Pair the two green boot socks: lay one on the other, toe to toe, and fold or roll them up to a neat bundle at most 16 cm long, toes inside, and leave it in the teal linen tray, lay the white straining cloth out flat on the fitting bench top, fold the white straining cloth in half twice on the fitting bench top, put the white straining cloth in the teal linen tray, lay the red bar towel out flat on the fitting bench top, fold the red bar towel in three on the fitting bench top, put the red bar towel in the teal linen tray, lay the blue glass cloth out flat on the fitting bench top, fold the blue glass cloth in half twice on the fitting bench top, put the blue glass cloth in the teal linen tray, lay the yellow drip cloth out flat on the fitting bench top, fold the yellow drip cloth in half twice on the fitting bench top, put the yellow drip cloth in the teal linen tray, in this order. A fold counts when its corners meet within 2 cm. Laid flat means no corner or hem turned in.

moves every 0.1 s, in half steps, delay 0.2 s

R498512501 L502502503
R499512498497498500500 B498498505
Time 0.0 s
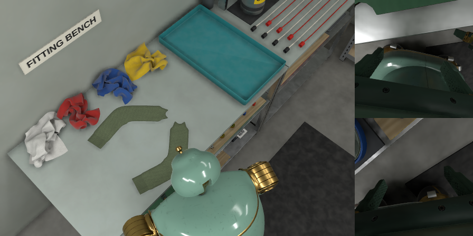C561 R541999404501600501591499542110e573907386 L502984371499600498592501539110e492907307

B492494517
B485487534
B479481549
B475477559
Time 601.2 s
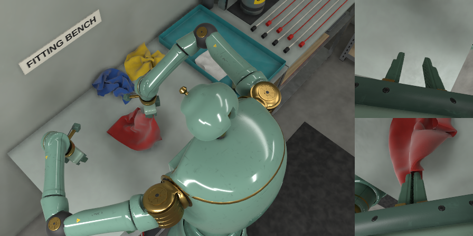C561 R477850444501600500478500598003e539755469 L412839393515597519577501436036e428781305

Re482536489 Le500512563
hold
hold
hold
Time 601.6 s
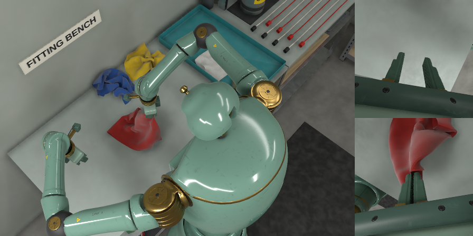C561 R477850445501600500479500598003e539754468 L412838393514597519577501436036e428780305

hold
hold
hold
R516486485499492498500 L538492507506510498500
R518470487499490498500 L544492509511510494500
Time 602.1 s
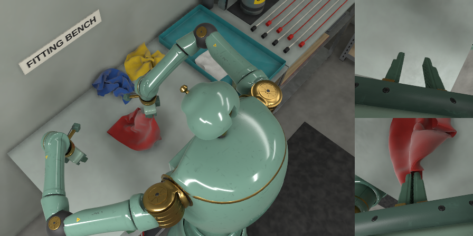C561 R477849444501600500479500598003e539754468 L412838393514597519577501436036e428780305

R520452487500486497500 L551490511516510491500
R528438487500480497500 L555490513519510486500
R529426486499478498500 L562492516522510483500
R529420486499476498500 L568494517526510481500
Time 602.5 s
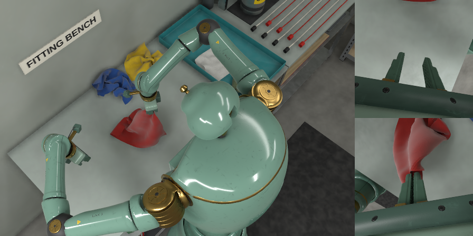C561 R478841445501600501473500596003e541750469 L416838394520594526577501436036e429781303

R529414488500474497500 L569494518527508482500
R527412490500474497500 L569494518527508482500
R528416491500476497500 L566496515526508481500
R531420492500476497500 L564496515526508481500
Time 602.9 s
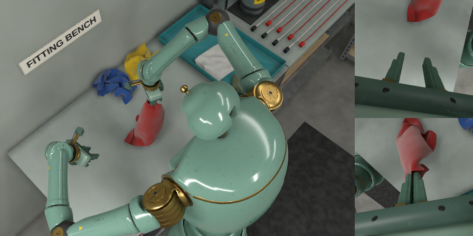C561 R481823446500600501460499591003e548741471 L425838397533585541576502435036e430785299

R531420492500476497500e500486493 L561496514526508481500
R531420492500476497500 L561496514526508481500
R531418492500478497500 L561498511524506479500
R531416492498478497500 L563500510524504479500
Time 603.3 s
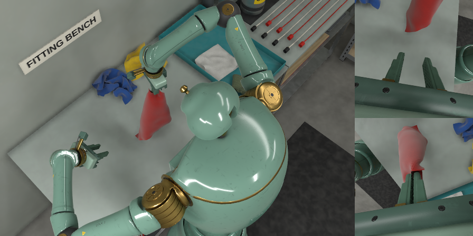C561 R485805447500600501447499585003e556731471 L434839401546571553574502433036e433791296

R531416492498478497500 L564506509524504479500
R531418494500478497500 L562512509524504479500
R531426494500480497500 L554514509524504482500
R529432496500482497500 L550512510522504483500
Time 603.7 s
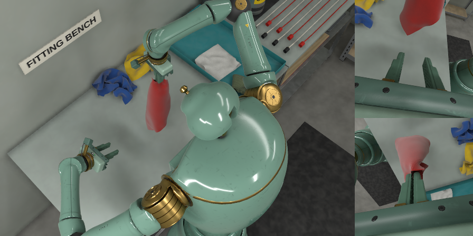C561 R490786448500600501435499576003e564723469 L444840403557553563574502432036e437798294

R525446496500486500500 L542506509518504487500
R519462496500490500500 L532504506511502492500
R514482495
R508496494 L512498499502500499500
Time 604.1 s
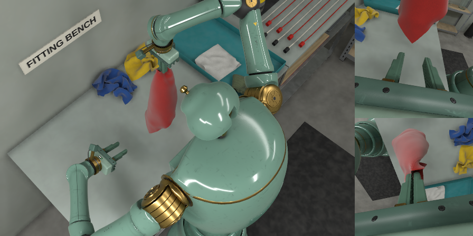C561 R494773448499600501428499569003e570718467 L451843406563537568573502431036e442807294

hold
hold
hold
hold
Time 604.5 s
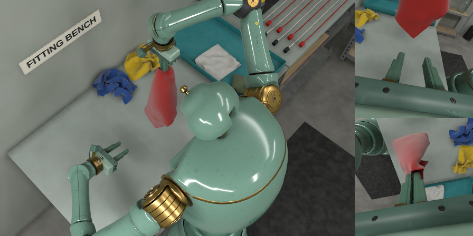C561 R494771448500600501427499568003e571717467 L452843406563536569573502432036e443808294

L509500498
R506502495
hold
hold
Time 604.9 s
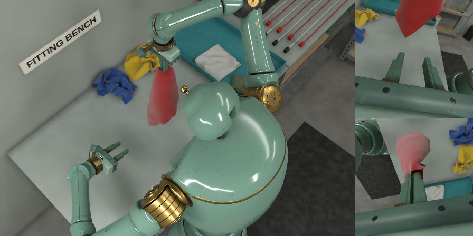C561 R494771448500600501427499568003e571717467 L452843406563536569573502432036e443808294

R505500494
L509498498503502500500
hold
hold
